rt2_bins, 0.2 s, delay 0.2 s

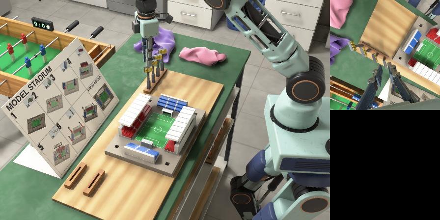R 526 -304 170, 0 1 -100, -41 91 1, 21. Base. Camera 379 912 1016, 5 -74 -67, -100 -7 0

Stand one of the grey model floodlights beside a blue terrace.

0 128 128 127 128 128 128 217 128 128 128
